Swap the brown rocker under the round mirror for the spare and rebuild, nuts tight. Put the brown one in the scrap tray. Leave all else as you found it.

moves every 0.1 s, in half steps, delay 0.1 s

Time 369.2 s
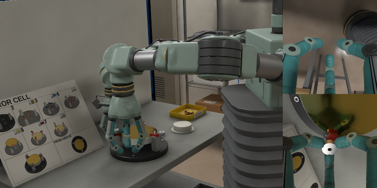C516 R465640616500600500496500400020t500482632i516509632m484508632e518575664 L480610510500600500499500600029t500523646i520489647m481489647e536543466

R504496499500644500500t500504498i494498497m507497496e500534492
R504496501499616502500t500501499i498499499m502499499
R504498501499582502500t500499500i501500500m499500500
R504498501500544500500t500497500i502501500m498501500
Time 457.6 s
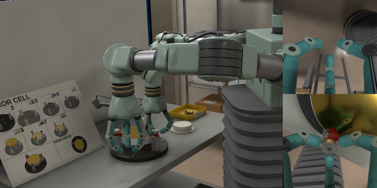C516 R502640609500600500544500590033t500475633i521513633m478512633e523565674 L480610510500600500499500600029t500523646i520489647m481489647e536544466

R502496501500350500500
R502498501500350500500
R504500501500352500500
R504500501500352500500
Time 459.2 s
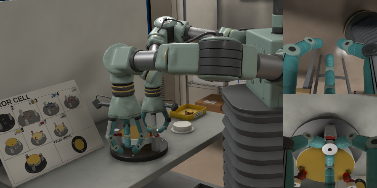C516 R502640608500600500409500458022t500481633i516509633m483509633e522552669 L480610510500600500499500600029t500523646i520489647m481489647e536544466

R504498501500508500500t500505497i493495495m509496495
R504498501500546500500t500506497i492495495m510495494
R504496501500592500500i491495495
R504496501500628500500
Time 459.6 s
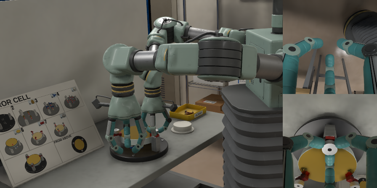C516 R502641608500600500403500477019t500482632i516508632m485509632e522553670 L480610510500600500499500600029t500523646i520489647m481489647e536544466

R504496501500644500500t500506496i490495493m510494493
R504498501500648500500t500507496i488495492m511493492
R504496501500648500500t500508495i487494491m512492491
R504496501502648501500
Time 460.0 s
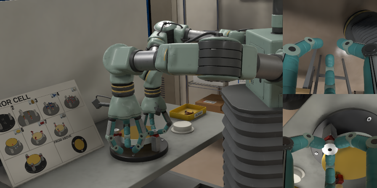C516 R502641608500600500416501555019t500482632i516508632m485509632e522557672 L480610510500600500499500600029t500523646i520489647m481489647e536544466

R504496501502650501500
R504496501500650500500
R504496501500650500500
R504496501500650500500
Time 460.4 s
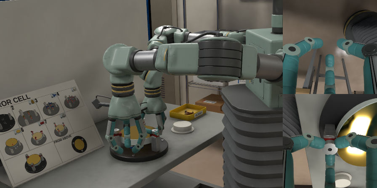C516 R502641608500600500484500599019t500482632i516508632m485509632e522562673 L480610510500600500499500600029t500523646i520489647m481489647e536544466

R504494501502650501500
R502496501502650501500
R502496501502650501500
R504498501499650502500
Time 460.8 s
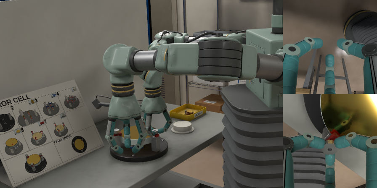C516 R502641608501600500563499578019t500482632i516508632m485509632e523568674 L480610510500600500499500600029t500523646i520489647m481489647e536544466

R504498501499650502500
R504496501499648502500
R502496501500648500500
R502496501500648500500
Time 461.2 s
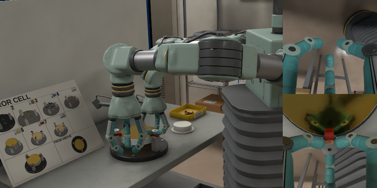C516 R502641609500600500600500505019t500482632i516508632m485509632e523574675 L480610510500600500499500600029t500523646i520489647m481489647e536544466

R502496501500650500500m511492492
R502496501500650500500
R502496501500650500500
R502496501500650500500t500506496i488496493m509492493
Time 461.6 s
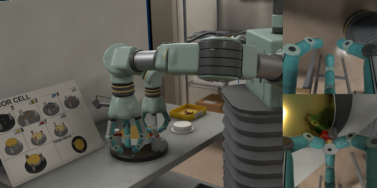C516 R502641608500600500571500429019t500482632i516508632m485509632e524581675 L480610510500600500499500600029t500523646i520489647m481489647e536544466

R504496501500650500500t500504498i490498495m507493495
R504496501500650500500
R506496502500644500500t500506497i488498494m508491494
R504496501500618500500t500507495i486498492m508489492
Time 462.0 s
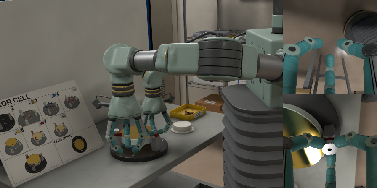C516 R502640608500600500496500400019t500482632i516505632m486512632e525588675 L480610510500600500499500600029t500523646i520489647m481489647e536544466

R503496503500584500500t500508495i486499492m509486491
R503496503500546500500
R501496502m509485490
Ri487501493
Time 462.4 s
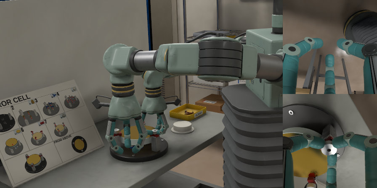C516 R503641608500600500460500408018t500482632i515504631m487513632e526591674 L480610510500600500499500600029t500523646i520489647m481489647e536544466

Rm508483490
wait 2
Rt500504498i494500497m505493496
Rt500501500i499500500m501500500
Rt500498500i501501500m499501500
Rt500497500i502502500m497500500
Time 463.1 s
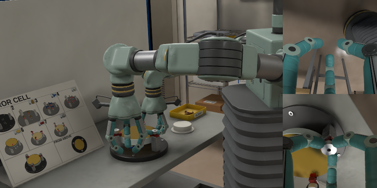C516 R503640608500600500460500408020t500481632i516504632m487514633e526591674 L480610510500600500499500600029t500523646i520489647m481489647e536544466

Rt500496499i502503499m496500499
Rt500495500i505505500m494500500
Ri505507500m494499500
Rt500498501i503506501
